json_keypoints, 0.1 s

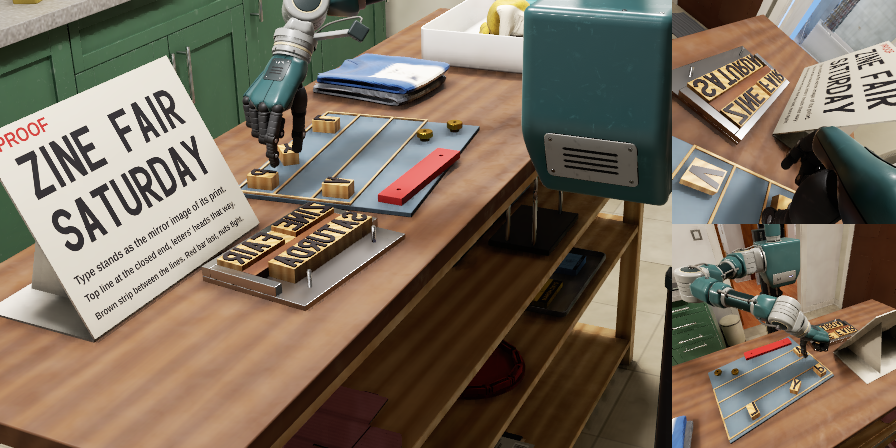R 553 -90 73, 0 0 -100, 2 100 0, 30, tips 15 16 125, 15 78 126, 6 44 74, -10 40 66, -21 39 60. Base. Camera -291 1236 664, 45 -79 -41, -88 -48 -5
{"arm": {"points": [553.4, -90.1, 193.0, 552.5, -114.9, 72.9, 553.4, -64.8, 73.0], "thumb": [15.1, 15.7, 124.8], "index": [15.1, 78.1, 125.5], "middle": [6.5, 43.6, 74.2], "ring": [-10.1, 40.0, 65.8], "little": [-21.4, 38.7, 59.9]}, "base": [0.0, 0.0, 0.000]}

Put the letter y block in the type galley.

{"arm": {"points": [569.4, -113.7, 192.7, 573.0, -138.7, 72.7, 564.9, -88.4, 72.8], "thumb": [15.1, 15.0, 124.8], "index": [15.2, 78.7, 125.5], "middle": [6.5, 43.6, 74.3], "ring": [-10.1, 40.1, 65.9], "little": [-21.2, 38.6, 60.0]}}
